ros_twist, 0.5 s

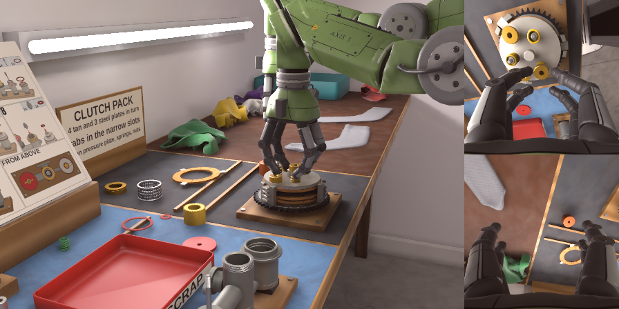R 455 -338 141, 1 0 -100, -12 99 0, 126, tips 18 -74 147, 18 74 147, -18 74 147, -18 -74 147. L 367 -12 104, 0 0 -100, -93 37 0, 28, tips 18 22 146, 18 -22 147, -18 -22 146, -18 22 146. Base. Camera 247 833 391, 25 -92 -29, -96 -26 -1

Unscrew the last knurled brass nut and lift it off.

right_twist: {linear: {x: 0.000, y: 0.000, z: 0.000}, angular: {x: 0.00, y: 0.00, z: 0.00}}
right_gripper: {position: 0.126}
right_thumb: {thumb_x: 0.000, thumb_y: 0.000, thumb_z: 0.000}
right_index: {index_x: 0.000, index_y: 0.000, index_z: 0.000}
right_middle: {middle_x: 0.000, middle_y: 0.000, middle_z: 0.000}
right_ring: {ring_x: 0.000, ring_y: 0.000, ring_z: 0.000}
left_twist: {linear: {x: 0.016, y: -0.015, z: 0.002}, angular: {x: 0.00, y: 0.01, z: -1.32}}
left_gripper: {position: 0.020}
left_thumb: {thumb_x: 0.000, thumb_y: -0.012, thumb_z: 0.000}
left_index: {index_x: 0.000, index_y: 0.006, index_z: -0.001}
left_middle: {middle_x: 0.000, middle_y: 0.013, middle_z: 0.000}
left_ring: {ring_x: 0.000, ring_y: -0.012, ring_z: 0.000}
cmd_vel: {linear: {x: 0.000, y: 0.000}, angular: {z: 0.000}}
